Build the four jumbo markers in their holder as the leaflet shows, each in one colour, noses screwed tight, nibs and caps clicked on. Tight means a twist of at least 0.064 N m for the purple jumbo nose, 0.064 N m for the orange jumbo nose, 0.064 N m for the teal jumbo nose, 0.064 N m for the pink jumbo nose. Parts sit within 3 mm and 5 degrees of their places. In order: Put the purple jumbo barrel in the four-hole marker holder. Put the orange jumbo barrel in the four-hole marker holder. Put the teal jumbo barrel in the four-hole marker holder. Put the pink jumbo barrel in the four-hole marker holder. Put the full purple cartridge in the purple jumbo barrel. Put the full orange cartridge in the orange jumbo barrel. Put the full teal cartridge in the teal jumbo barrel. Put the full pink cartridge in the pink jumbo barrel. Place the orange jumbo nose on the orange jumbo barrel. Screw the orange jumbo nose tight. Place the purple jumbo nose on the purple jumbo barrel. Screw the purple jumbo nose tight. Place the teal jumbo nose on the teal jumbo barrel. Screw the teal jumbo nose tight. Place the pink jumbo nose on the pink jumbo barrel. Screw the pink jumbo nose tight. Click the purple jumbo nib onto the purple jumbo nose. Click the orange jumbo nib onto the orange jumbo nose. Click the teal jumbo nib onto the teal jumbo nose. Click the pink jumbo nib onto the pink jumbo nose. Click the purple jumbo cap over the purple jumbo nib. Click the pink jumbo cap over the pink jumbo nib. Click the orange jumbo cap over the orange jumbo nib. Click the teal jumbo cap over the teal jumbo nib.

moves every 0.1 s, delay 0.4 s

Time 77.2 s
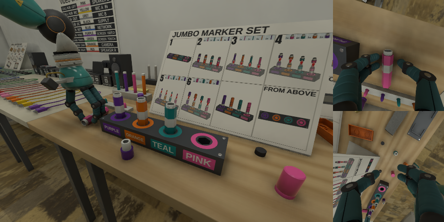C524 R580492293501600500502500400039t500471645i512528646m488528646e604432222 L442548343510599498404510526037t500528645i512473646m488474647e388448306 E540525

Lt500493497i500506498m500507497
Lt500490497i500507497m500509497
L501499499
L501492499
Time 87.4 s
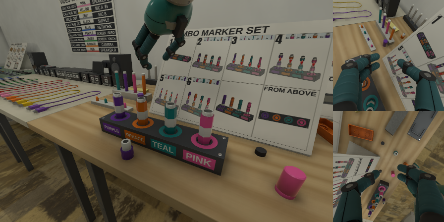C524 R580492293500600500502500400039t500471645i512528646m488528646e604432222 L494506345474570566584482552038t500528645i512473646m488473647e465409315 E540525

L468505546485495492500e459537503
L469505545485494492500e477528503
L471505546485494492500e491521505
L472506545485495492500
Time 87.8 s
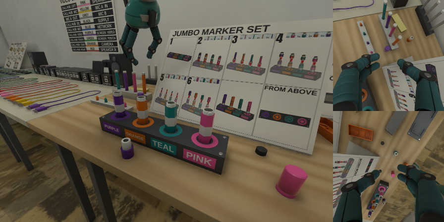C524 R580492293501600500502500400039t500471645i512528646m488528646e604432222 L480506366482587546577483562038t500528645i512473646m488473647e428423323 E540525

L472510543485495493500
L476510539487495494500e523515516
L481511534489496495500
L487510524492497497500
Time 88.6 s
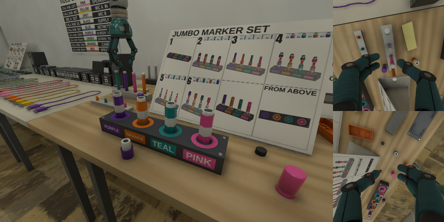C524 R580492293501600500502500400039t500471645i512528646m488528646e604432222 L457514400499600502563499577038t500528645i512473646m488473647e426443331 E540525

hold
hold
hold
hold
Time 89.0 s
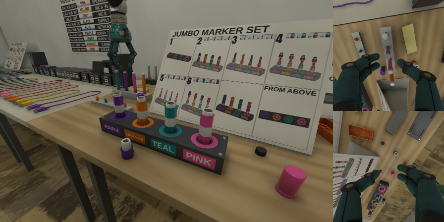C524 R580492293501600500502500400039t500471645i512528646m488528646e604432222 L456517402500600500562500578038t500528645i512473646m488473647e430446334 E540525

L499508501t500497500i500504500m500503499
L499515502i500502500
L500514502i500503500m500503500
L501509501t500498500m500502500
L501505499t500495499i500504499m500504499
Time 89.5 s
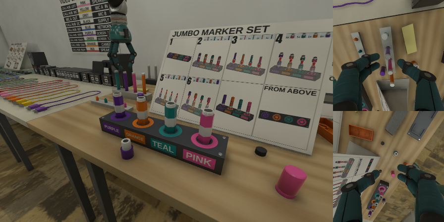C524 R580492293501600500502500400039t500471645i512528646m488528646e604432222 L456518402500600500562500578038t500528645i512473646m488473647e430446334 E540525

Lt500499500i500501500m500501500
hold
Lt500502501i500499501m500499501
hold
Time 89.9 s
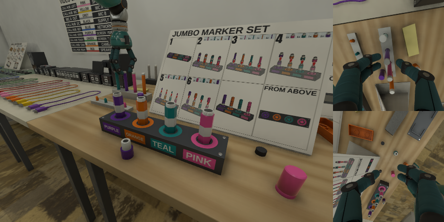C524 R580492293501600500502500400039t500471645i512528646m488528646e604432222 L456523403500600500562500578032t500525645i512476646m488476646e431449334 E540525

hold
Lt500495500i500505500m500505500
Li500506500
Lt500495500i500506500m500505500
Lt500495500i500506500m500505500
Lt500495500i500506500m500505500
Lt500495500i500506500m500505500
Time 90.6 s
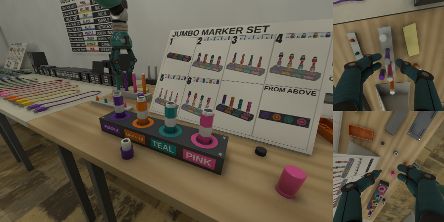C524 R580492293501600500502500400039t500471645i512528646m488528646e604432222 L456523403500600500562500578029t500524646i512477647m488477647e431449334 E540525

Lt500495500i500506500m500506500
Lt500495500i500506500m500505500
Lt500495500i500506500m500506500
Lt500501500i500501499m500506500
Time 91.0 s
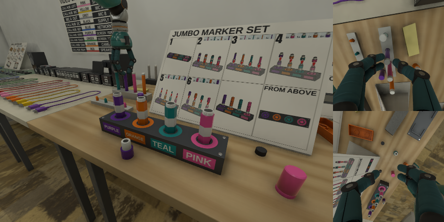C524 R580492293501600500502500400039t500471645i512528646m488528646e604432222 L456523403500600500562500578015t500517645i512485647m488484647e431449334 E540525

Lt500501500m500506500
Lt500495498i500505498m500502499
L500497501t500490497i500507498m500502498
L499492501t500489496i500508498m500502498
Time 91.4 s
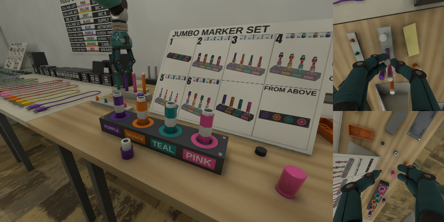C524 R580492293501600500502500400039t500471645i512528646m488528646e604432222 L456523403500600500562500578006t500512646i512489648m488490647e431449334 E540525

L499485501t500491497m500504498
L500480501
L501479499500502500500i500509497m500505498
L501482495500506500500
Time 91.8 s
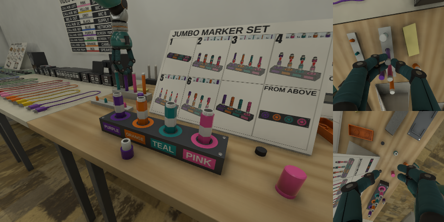C524 R580492293501600500502500400039t500471645i512528646m488528646e604432222 L456523403500600500562500578004t500512646i512490647m488492647e431449334 E540525

L503483486500510500500
L505481476500514500500t500492496i500509496
L507481469499518500500
L507483465499519500500
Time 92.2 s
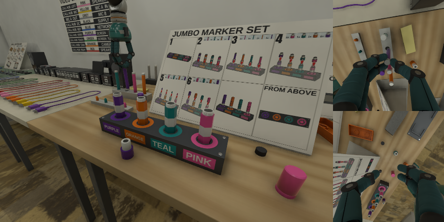C524 R580492293501600500502500400039t500471645i512528646m488528646e604432222 L456515403500600500563500578003t500511646i512490648m488492647e430446334 E540525

L507485464500519500500t500491496i500510496m500505497
L506487464500519500500m500506497
L506488464499519500500t500490496i500511496
L507489464499518500500
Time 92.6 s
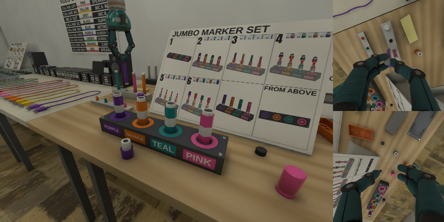C524 R580492293501600500502500400039t500471645i512528646m488528646e604432222 L458507394500600500578500563003t500511646i512490648m488492647e422441329 E540525

L507489463499518500500
L507488463499519500500
L506488464499519500500
L506489464499518500500
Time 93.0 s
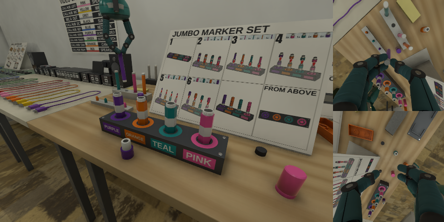C524 R580492293500600500502500400039t500471645i512528646m488528646e604432222 L461501378500600501593500538002t500511645i512490647m488493646e410440323 E540525

L507491464499518500500
L508492464499519500500
L508493463499519500500
L507495462499518500500
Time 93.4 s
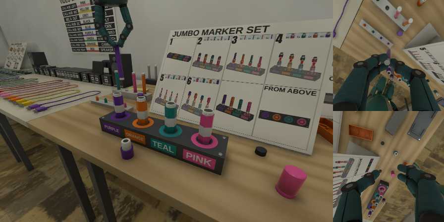C524 R580492293500600500502500400039t500471645i512528646m488528646e604432222 L464496362500600501600500510002t500511645i512490648m488493646e403440318 E540525

L506499467499516500500
L506503474499513500500
L505506483499509500500
L503508492500505499500
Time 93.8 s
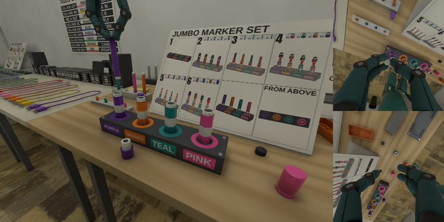C524 R580492293500600500502500400039t500471645i512528646m488528646e604432222 L468492345500600500598500481002t500511645i512490648m488493646e400441315 E540525

L501507497500503499500
L500506499
L501504499
hold
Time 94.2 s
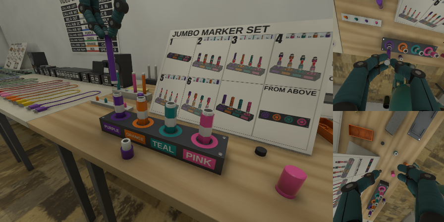C524 R580492293501600500502500400039t500471645i512528646m488528646e604432222 L470493334500600500593500462002t500511645i512490648m488493646e399441315 E540525

L500500500
hold
hold
hold
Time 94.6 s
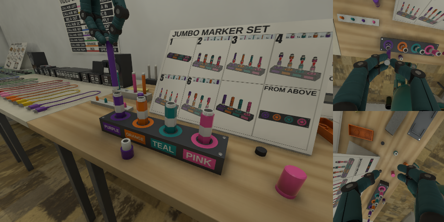C524 R580492293501600500502500400039t500471645i512528646m488528646e604432222 L471496333500600500591500460002t500511645i512490648m488493646e398442314 E540525

L500500500501500501500
L500501499503500502500
L501502498504500502500
L501502498503500501500
L501502499502500501500
L501502500502500501500i500511495m500505499
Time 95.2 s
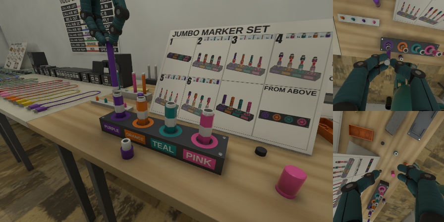C524 R580492293501600500502500400039t500471645i512528646m488528646e604432222 L471496333500600501592501460002t500511645i512490648m488493646e398442314 E540525

L501502500502500501500
hold
L500502499
L500504499
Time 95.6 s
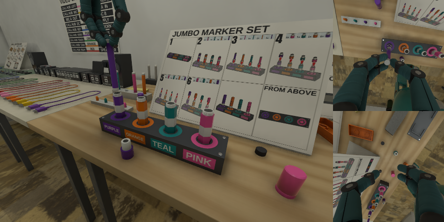C524 R580492293501600500502500400039t500471645i512528646m488528646e604432222 L471497332497600505592505460002t500511645i512490648m488493646e399441315 E540525

L500505500
L500505500
L501505500
L500505500
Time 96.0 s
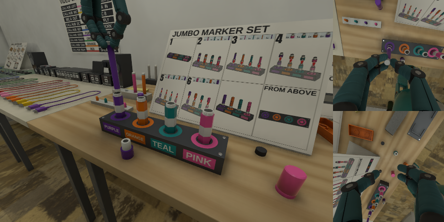C524 R580492293501600500502500400039t500471645i512528646m488528646e604432222 L471498332497600507591506460002t500511646i512491647m488493647e399441315 E540525

L500504500
hold
L500500500
hold
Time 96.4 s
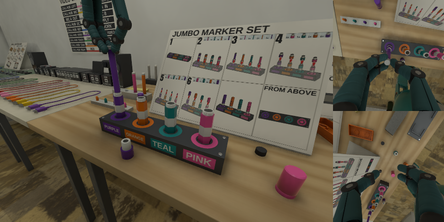C524 R580492293501600500502500400039t500471645i512528646m488528646e604432222 L471500332497600507591506460002t500511646i512491647m488493647e400441315 E540525

hold
L501508500
L501517500
L501521500
L500522499
L499523499
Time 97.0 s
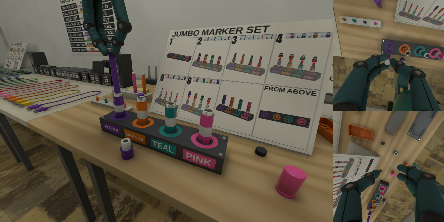C524 R580492293501600500502500400039t500471645i512528646m488528646e604432222 L471500332497600507591506460002t500511646i512491647m488493647e399442315 E540525

L499522499
L499522500
L499521500
L500516501
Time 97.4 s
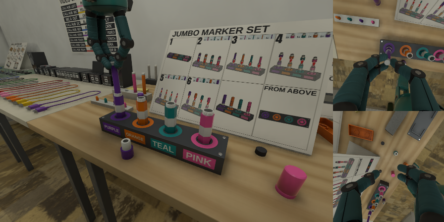C524 R580492293501600500502500400039t500471645i512528646m488528646e604432222 L472509332497600507592506460002t500511646i512491647m488493647e400442316 E540525

L500510501
L500505500
L500502500
hold
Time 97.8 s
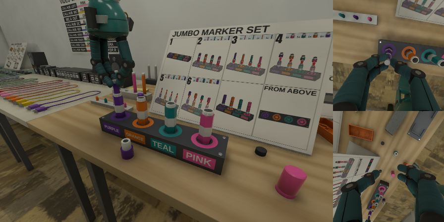C524 R580492293501600500502500400039t500471645i512528646m488528646e604432222 L471519332497600507591506460002t500511646i512491647m488493647e401443318 E540525

hold
L500499500t500492497i500508497m500504498
L500497500t500497499i500503499m500501499
L500490500500497500500t500501500i500499500m500499500
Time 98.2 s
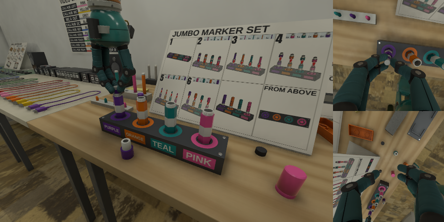C524 R580492293501600500502500400039t500471645i512528646m488528646e604432222 L471522332497600507591506460002t500511646i512491647m488493647e402444318 E540525

L500484502500493500500t500502500i500498500m500498500
L501480508500485499500t500503500i500497500m500497500
L503479515500477498500t500504500i500496500m500495500
L504481526500468497500t500512500i500488499m500485500
L505486537500462497500t500512499m500483499
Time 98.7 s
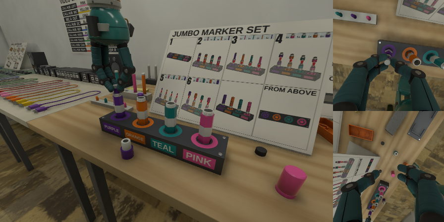C524 R580492293501600500502500400039t500471645i512528646m488528646e604432222 L471520332497600507592506462004t500512646i512489648m488492647e401443318 E540525

L505492543500459498500t500507500m500489500
L506495546500458498500t500502500m500497500e519494511
L506498548500458498500
L505499549500458498500
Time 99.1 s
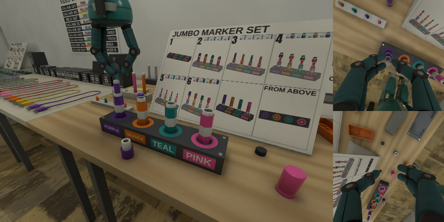C524 R580492293501600500502500400039t500471645i512528646m488528646e604432222 L472511339498600506600503494016t500518646i512484648m488486647e402443318 E540525

L504504547500459498500
L504505545500459498500
L503507545500458498500
L503508546500459499500e531503513
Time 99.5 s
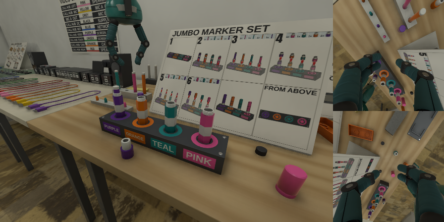C524 R580492293501600500502500400039t500471645i512528646m488528646e604432222 L475508359498600503583500555032t500525646i512476647m488476647e410440323 E540525

L503510539500465499500e531503512
L502510528500473499500
L500510515500483500500
L500507507501490500500
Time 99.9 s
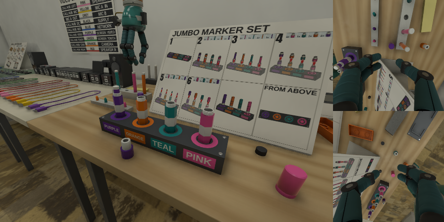C524 R580492293501600500502500400039t500471645i512528646m488528646e604432222 L476510379499600501534499594032t500525646i512476647m488476647e421441329 E540525

L500507502
L500506500
hold
hold
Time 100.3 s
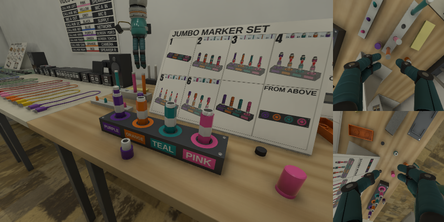C524 R580492293501600500502500400039t500471645i512528646m488528646e604432222 L477515391500600500493500600032t500525646i512476647m488476647e432444333 E540525

hold
hold
hold
L500509498
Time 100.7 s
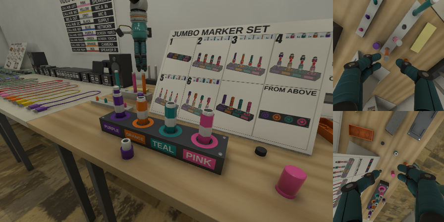C524 R580492293501600500502500400039t500471645i512528646m488528646e604432222 L477517392500600500489500599032t500525646i512476647m488476647e432444334 E540525

L501516497499500500500
L500516498
L501510500
L500505500
hold
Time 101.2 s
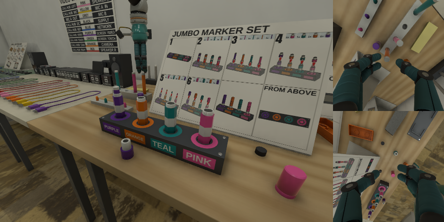C524 R580492293501600500502500400039t500471645i512528646m488528646e604432222 L477520391500600500489500599032t500525646i512476647m488476647e432445334 E540525

hold
hold
hold
Lt500494500i500506500m500505500
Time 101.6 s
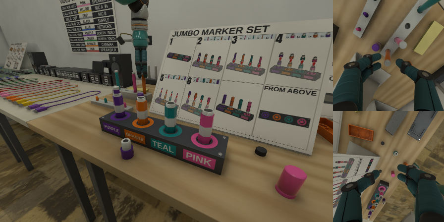C524 R580492293501600500502500400039t500471645i512528646m488528646e604432222 L477523391500600500489500599032t500525646i512476647m488476647e433447334 E540525

hold
Lt500494500i500506500m500505500
Lt500494500i500506500m500505500
Lt500494500i500506500m500505500
Lt500494500i500506500m500505500
Lt500494500i500506500m500505500
Lt500494500i500506500m500505500
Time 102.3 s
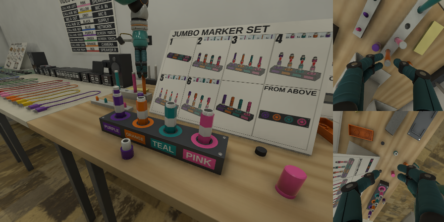C524 R580492293501600500502500400039t500471645i512528646m488528646e604432222 L477523391500600500489500599021t500519646i512481647m488481647e433447334 E540525

Lt500494500i500506500m500505500
Lt500500499i500506499m500500499
Lt500495497i500503498m500504498
Lt500491496i500504497m500507497
